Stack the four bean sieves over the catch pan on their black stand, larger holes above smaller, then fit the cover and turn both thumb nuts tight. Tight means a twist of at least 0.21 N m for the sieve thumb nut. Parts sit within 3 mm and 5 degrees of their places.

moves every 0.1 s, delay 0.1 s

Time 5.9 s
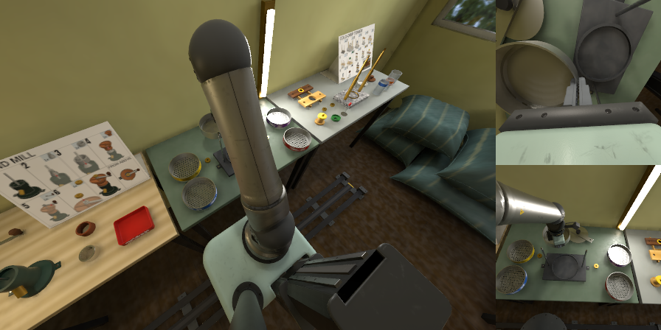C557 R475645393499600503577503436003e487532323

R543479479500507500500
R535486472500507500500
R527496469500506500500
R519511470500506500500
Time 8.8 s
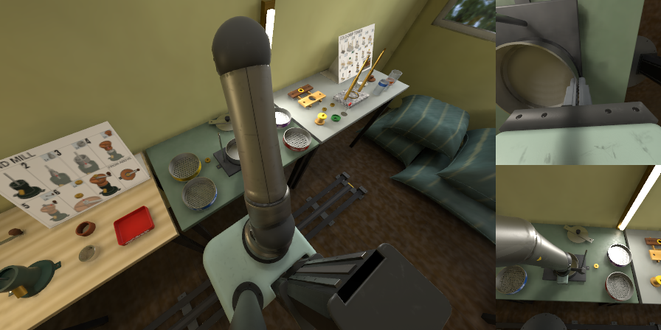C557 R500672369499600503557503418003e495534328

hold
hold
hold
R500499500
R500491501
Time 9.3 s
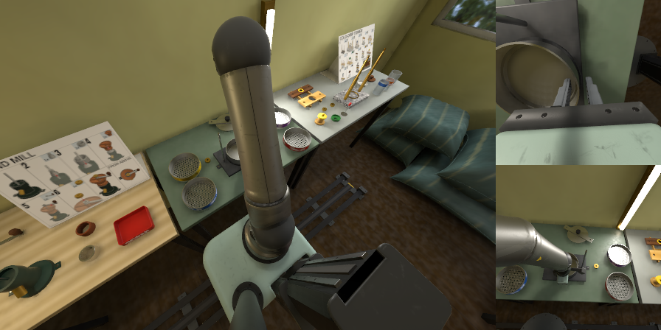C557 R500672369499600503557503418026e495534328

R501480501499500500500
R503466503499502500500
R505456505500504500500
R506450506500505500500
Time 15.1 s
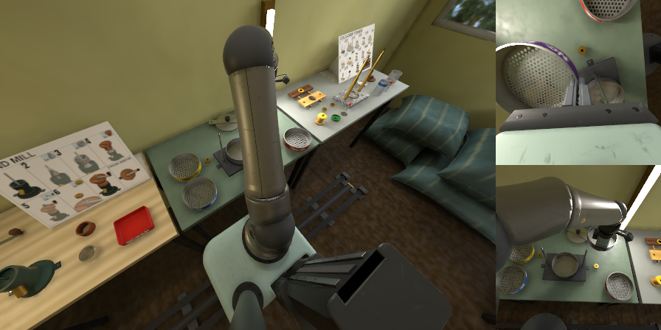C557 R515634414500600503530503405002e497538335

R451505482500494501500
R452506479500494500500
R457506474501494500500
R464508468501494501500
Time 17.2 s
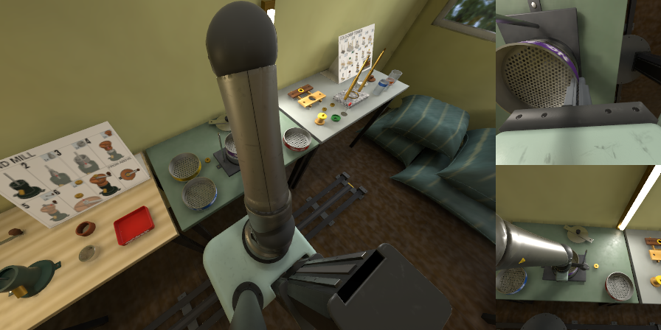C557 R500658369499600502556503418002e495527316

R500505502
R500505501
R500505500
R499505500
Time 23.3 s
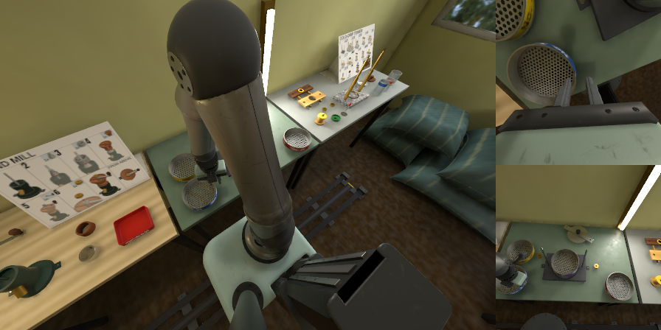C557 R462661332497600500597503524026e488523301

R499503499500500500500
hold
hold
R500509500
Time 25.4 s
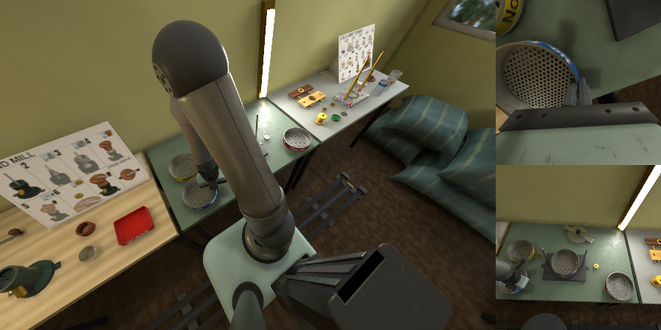C557 R461673331497600500597502524002e478530311

R511455499500510500500
R519452503500512501500
R527456508500513501500
R535465513500514500500
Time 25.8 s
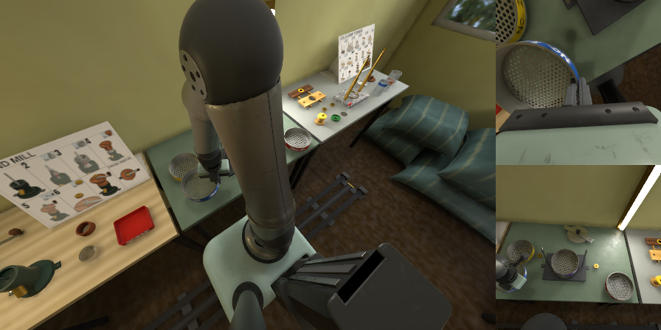C557 R470652333497600501600503506002e499519291

R541474517500514500500
R546484520499514500500
R550491521500514500500
R550497523500514500500
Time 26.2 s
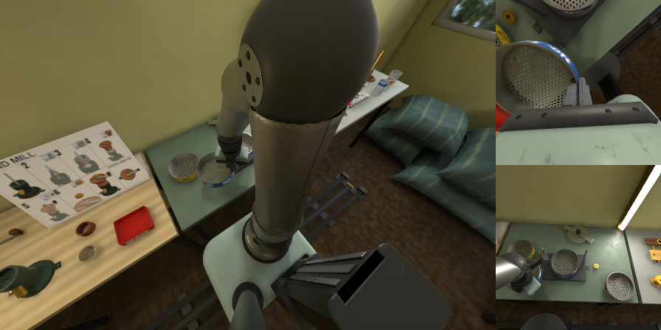C557 R487644339497600501599503488002e508517286

R550500524500514499500
R547501528500514499500
R542500532501514500500
R531500535501513500500
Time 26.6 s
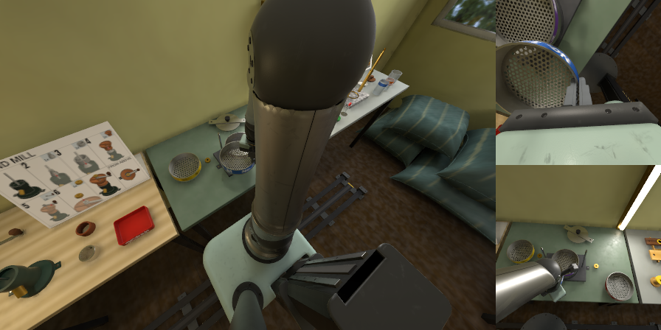C557 R510643352497600501593503465002e509518292

R518500536500512500500
R499500535500511500500
R485500533501510500500
R478505529501509500500
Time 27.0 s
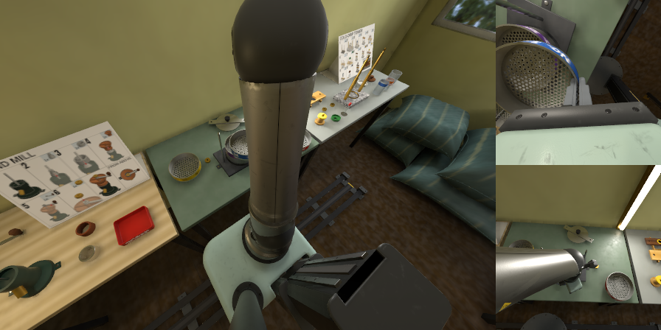C557 R512644365498600501587502451002e505520302

R479510525501508500500
R485513516500505501500
R493512507500502501500
R498507502
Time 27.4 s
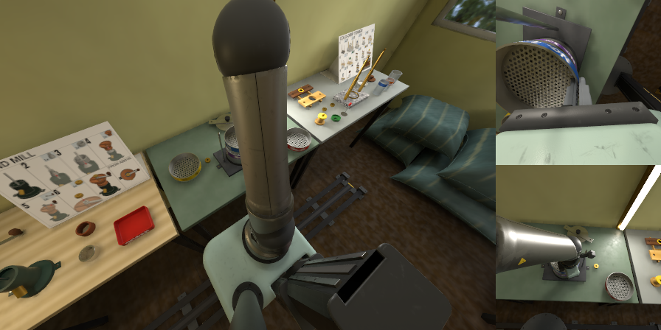C557 R505649374499600501581502442002e498525313

hold
R500499500
R500499500501500501500
hold
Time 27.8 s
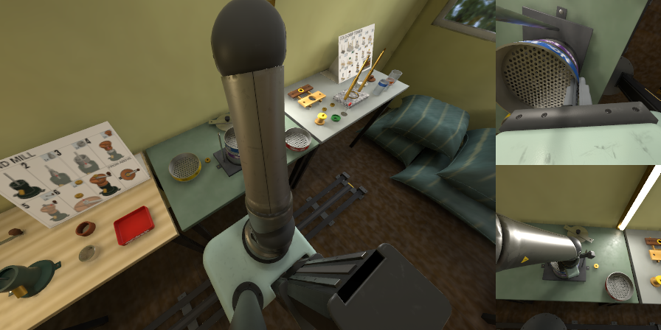C557 R505649374498600502581503442002e498525313

hold
hold
R499500500
R498501500
R498503500
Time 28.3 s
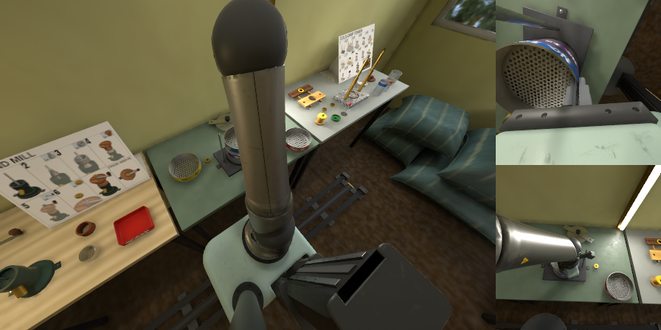C557 R504650374498600502581503442002e498525313

R499504499
R500505499
R500505500
R500505500
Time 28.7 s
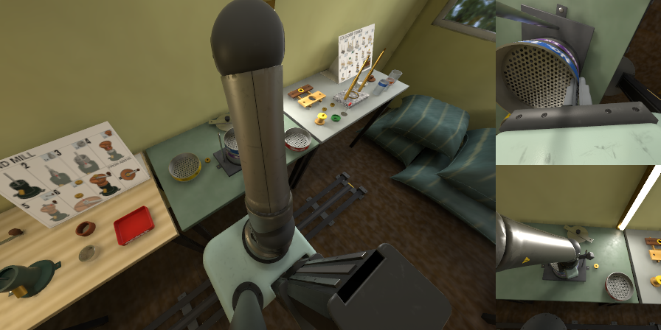C557 R504652374498600502581503442002e497526315

R499504500
R499502500
hold
R500500500
hold
R500500500500500500523
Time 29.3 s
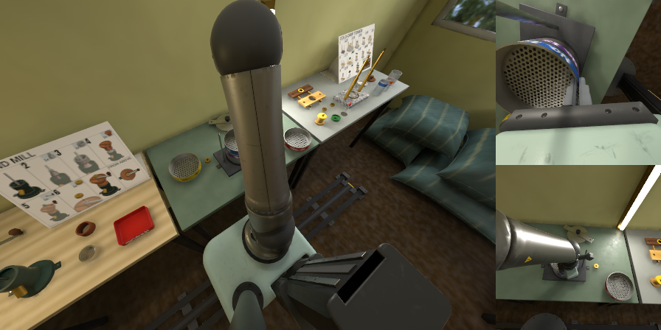C557 R504653374498600502581503442002e497527316

hold
hold
hold
R500499500
R500491500
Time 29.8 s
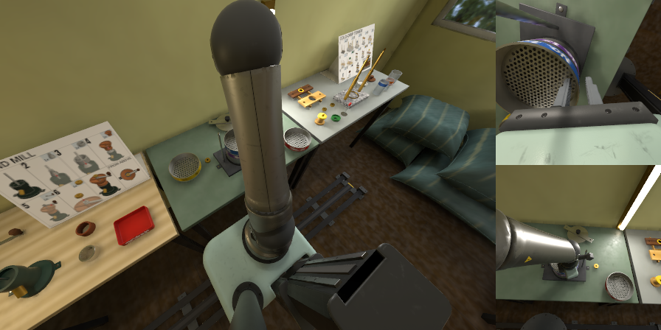C557 R504653374498600502581503442025e497526316

R501483501
R505479502500502500500
R509479502500505500500
R520487504500511500500
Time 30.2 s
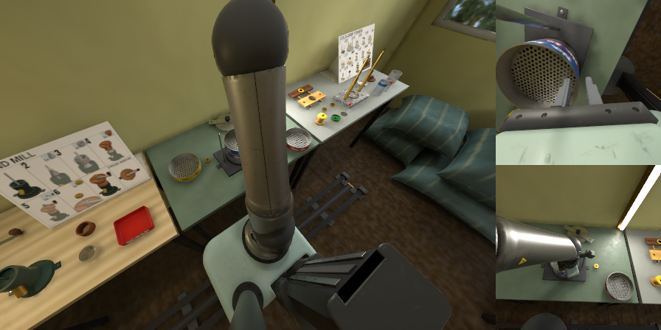C557 R505647375498600502581503441025e499524312

R530496507500518500500
R541504510499524500500
R547507512500528500500
R549509514500529500500
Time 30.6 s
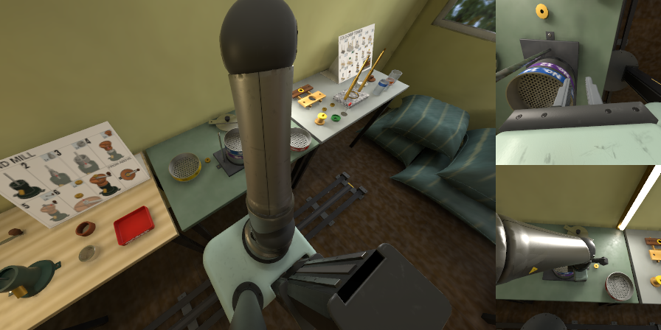C557 R517644377499600502563503423025e501525313

R549510513500529500500
R548513512500529499500
R548516512500529499500
R546520512500529500500
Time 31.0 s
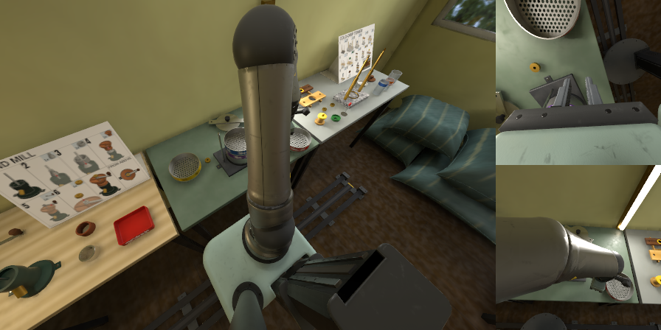C557 R539649382500600502523502403025e504530325

R542523511501528500500
R535524509501524499500
R528522506500518499500
R519517504500511500500
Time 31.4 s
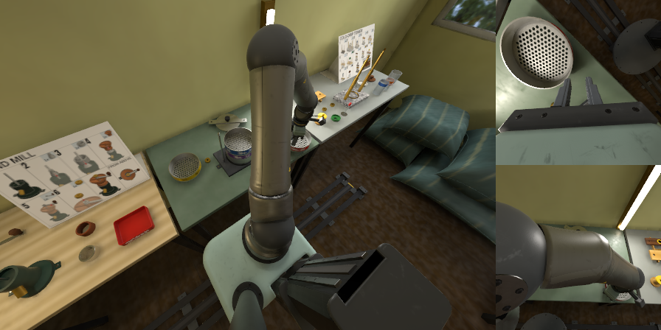C557 R558660387501600502479502402025e511542342

R511511503
R505505501
hold
R500500500
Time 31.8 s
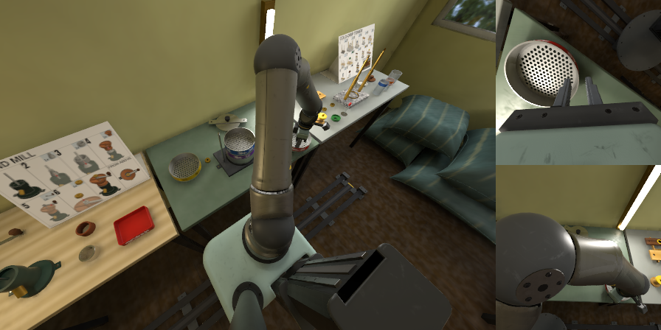C557 R563664387501600502472502404025e513545344

hold
R500502500
R500509501
R500517501
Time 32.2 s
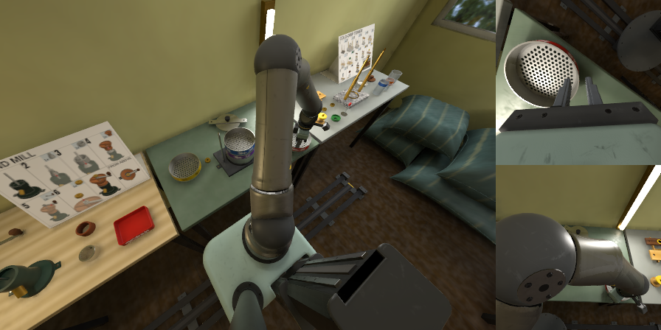C557 R563666388501600502473503404025e513546345

R499521501
R499521501
R500516500
R500510499
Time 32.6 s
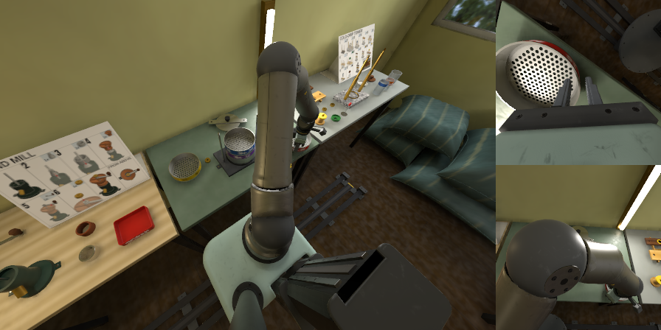C557 R562674388501600502473502404025e515549348

R500504499
hold
hold
R500500500500500500474
hold
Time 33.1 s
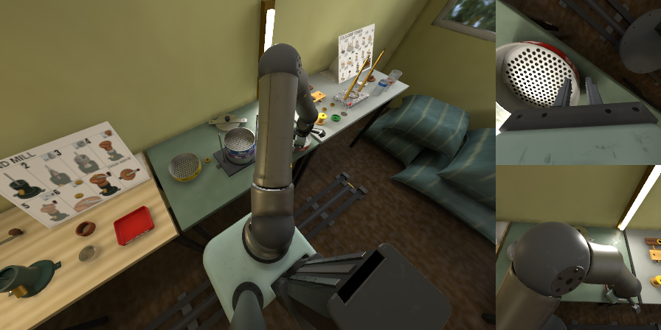C557 R563675388501600502473503404025e516551349

hold
hold
hold
hold
R498491499
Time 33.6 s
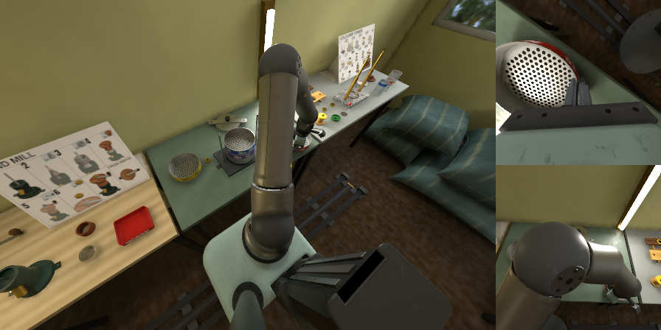C557 R563675388501600502473503404002e516551349

R495481497500498500500
R491467494501494500500
R487457489501491500500
R480454485500489500500
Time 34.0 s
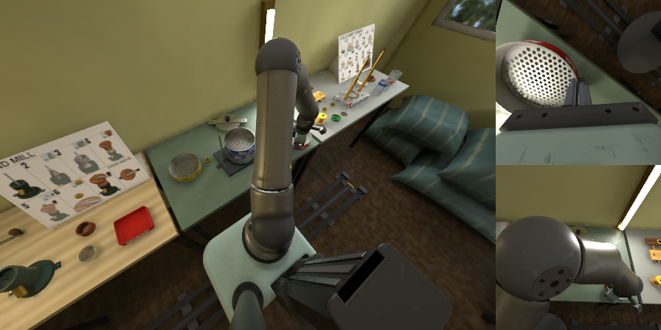C557 R560665386501600503479503402002e512541340

R475457483500488500500
R472461479500487500500
R470465475500487500500
R467471471500487500500
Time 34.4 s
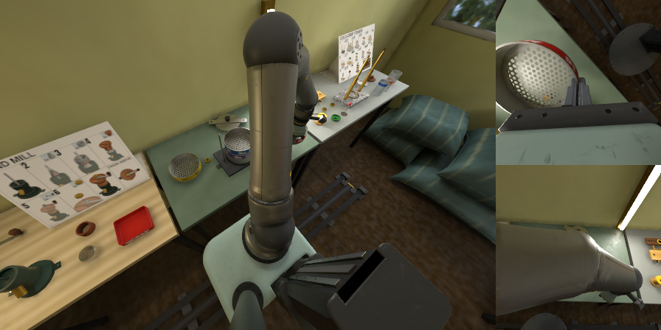C557 R550649379501600503495503400002e507531327

R465477468500487500500
R463483466500487500500
R461487466500487500500
R460489467500487500500
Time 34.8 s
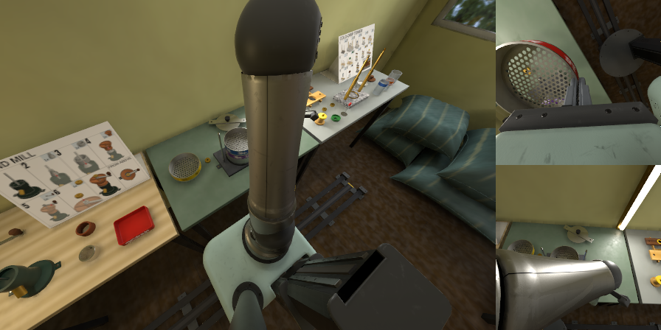C557 R535638366500600503515503401002e506521304

R459489470500486500500
R458489479500487501500
R459490490500489501500
R464491504500490500500
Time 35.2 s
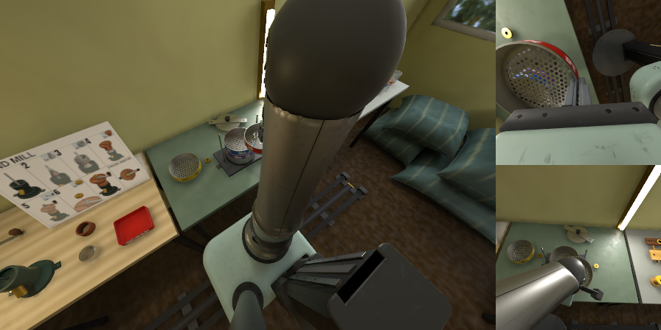C557 R515633353500600503536503407002e514517284

R470492518500490500500
R476497529500491501500
R481504534500491501500
R486514529501492500500
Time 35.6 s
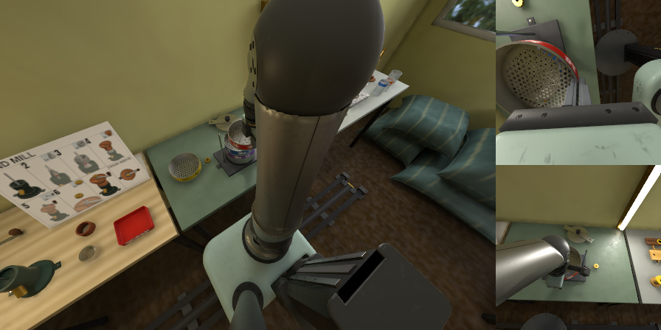C557 R504631360500600502548502412002e508517289

R491521520501493500500
R497520510
R499515504
R500507500
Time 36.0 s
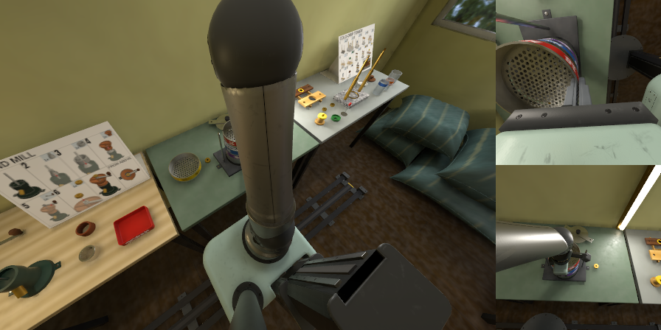C557 R500638369500600502556502417002e499521302

hold
hold
hold
hold
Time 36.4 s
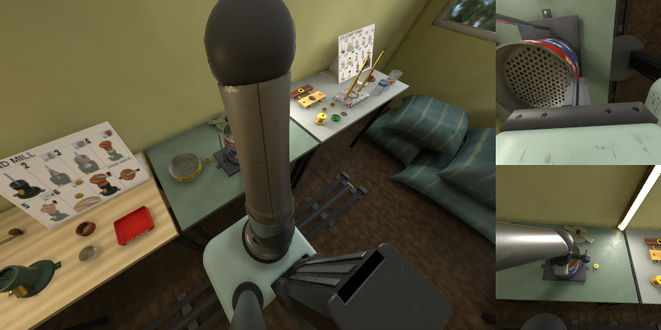C557 R500640369499600502556502417002e498521303

R500501500
R499502500
R499503500
R500503499
R500504499501499501500
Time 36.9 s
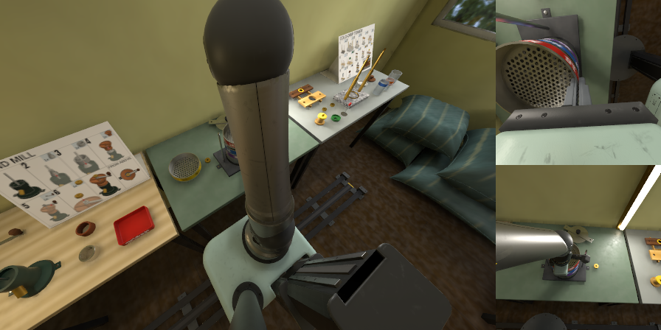C557 R500642369499600502556502417002e497522304

R500505500
R500505500
R500504500
hold
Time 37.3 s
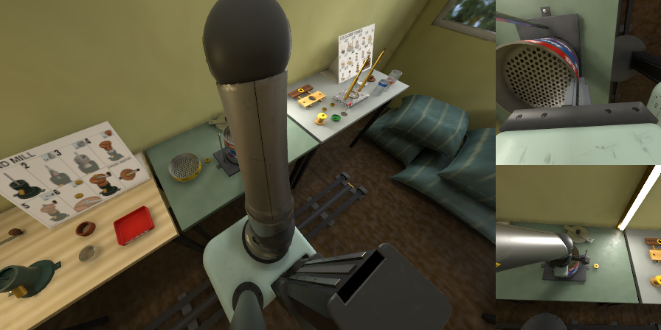C557 R500644369499600503557503418002e497522305

R500500500
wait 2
R500500500500501500524
hold
R500500500500500500500
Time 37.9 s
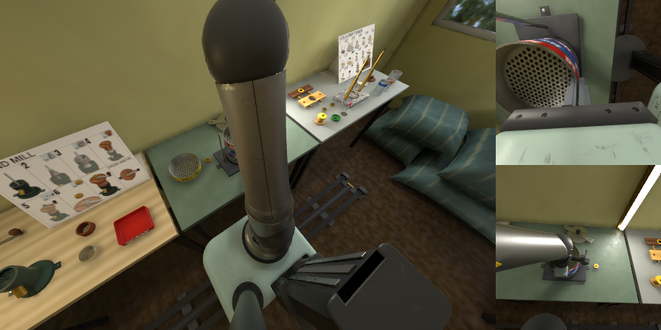C557 R500644369499600503557503418006e497522306

hold
R500495500
R500486500
R495478498
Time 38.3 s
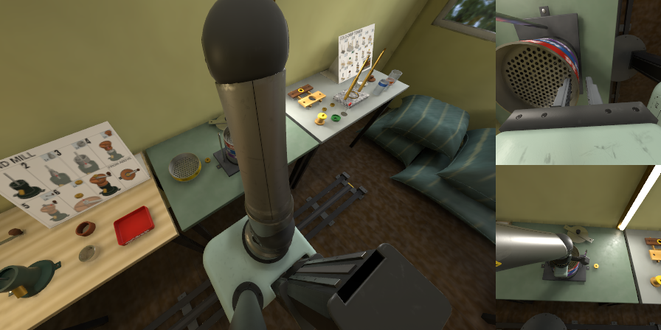C557 R500643369499600503556503418026e498522303

R487474497500499500500
R478471494
R469468491500498500500
R462469488500497500500
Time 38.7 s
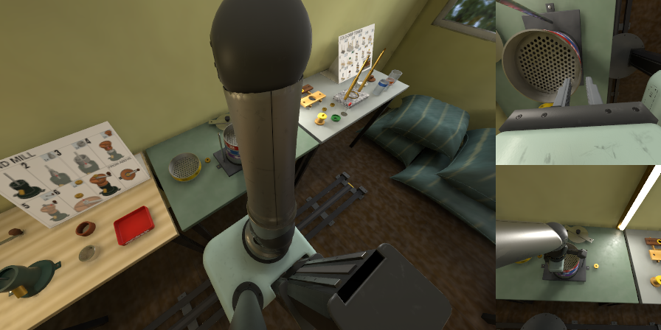C557 R494632368499600503557503418026e501519296

R459472486500497500500
R458480486499497500500
R458491487499497500500
R460506489500498500500
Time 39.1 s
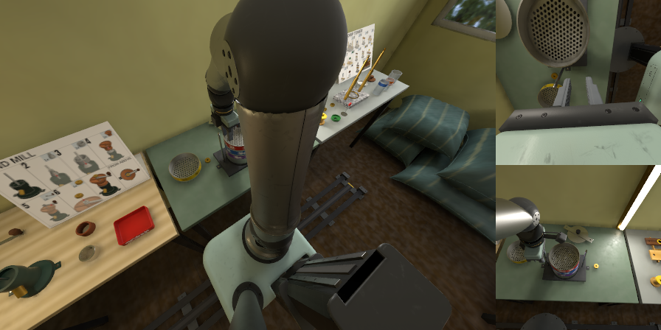C557 R477620362499600503561503421026e504518289

R464520489500498500500
R466530488500497500500
R467537487500497501500
R468539487500497501500
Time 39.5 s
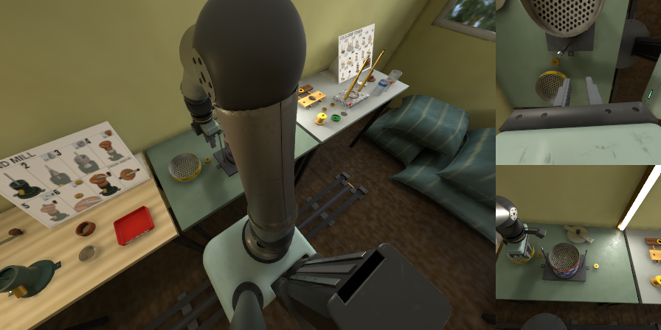C557 R460628357500600503564502423026e496519292

R468541489500497500500
R467541490500497500500
R467542489500497501500e461518513
R470539490
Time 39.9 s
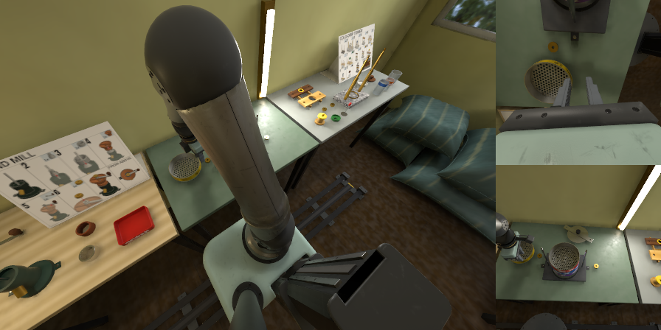C557 R444648351499600502568502426026e477527300

R475535492500498500500
R482527495
R487518497
R493510499
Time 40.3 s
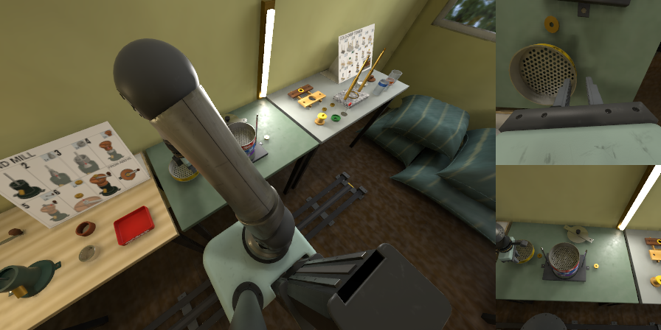C557 R435661349499600502569502428026e467533304

hold
hold
R500500500
hold
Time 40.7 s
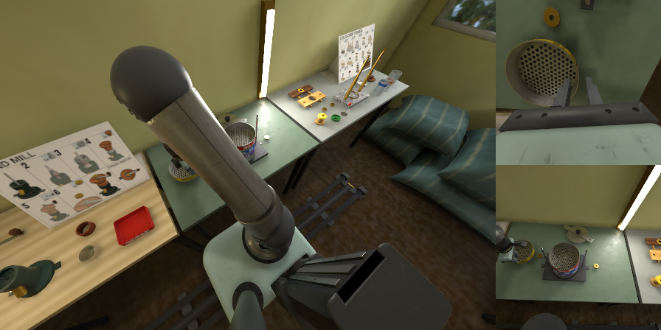C557 R433663348499600502569502428026e465534305

R500505500
R500513500
R501521501
R501525501
